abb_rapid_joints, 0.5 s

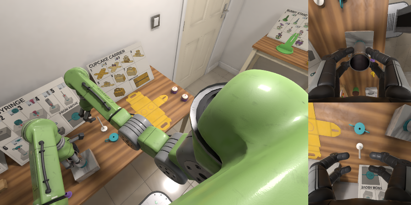R joints -9 20 40 51 58 -146 -32, 597 -115 185, 0 0 -100, -16 99 0, 42, tips 18 -29 131, 18 29 130, -18 29 131, -18 -29 131. L joints -17 -18 82 40 48 -131 56, 485 71 153, 0 0 -100, -99 16 0, 27, tips 19 22 146, 18 -21 146, -18 -21 146, -18 22 147. Torso joints 840. Base. Camera 90 -51 820, 46 -42 -79, -67 -74 0
T_ROB_R: MoveAbsJ [-9.1,20.5,40.3,51.1,58.3,-145.5,-32.1], vmax, fine, tool0;
T_ROB_R: g_MoveTo 42.3;
T_ROB_R: Set_thumb [18.4,-29.2,130.8];
T_ROB_R: Set_index [18.4,29.1,130.4];
T_ROB_R: Set_middle [-18.4,28.8,130.5];
T_ROB_R: Set_ring [-18.4,-28.9,130.6];
T_ROB_L: MoveAbsJ [-17.5,-17.7,82.3,39.6,47.5,-131.0,56.0], vmax, fine, tool0;
T_ROB_L: g_MoveTo 27.1;
T_ROB_L: Set_thumb [18.5,21.7,146.3];
T_ROB_L: Set_index [18.4,-21.3,146.3];
T_ROB_L: Set_middle [-18.4,-21.3,146.3];
T_ROB_L: Set_ring [-18.4,21.8,146.6];
Set_torso [839.8];
Set_base [0.0,0.0,0.0];

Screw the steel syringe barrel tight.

T_ROB_R: MoveAbsJ [-9.1,20.5,40.3,51.0,58.2,-145.5,-32.2], vmax, fine, tool0;
T_ROB_R: Set_thumb [18.4,-29.3,130.8];
T_ROB_R: Set_index [18.4,29.3,130.4];
T_ROB_R: Set_middle [-18.4,28.9,130.5];
T_ROB_R: Set_ring [-18.4,-29.4,130.5];
T_ROB_L: MoveAbsJ [-17.5,-14.8,74.2,47.9,51.4,-136.5,-0.4], vmax, fine, tool0;
T_ROB_L: g_MoveTo 23.0;
T_ROB_L: Set_thumb [18.3,20.3,146.0];
T_ROB_L: Set_index [18.4,-18.7,145.8];
T_ROB_L: Set_middle [-18.4,-17.8,145.9];
T_ROB_L: Set_ring [-18.4,18.3,146.0];
Set_base [0.0,0.2,0.0];
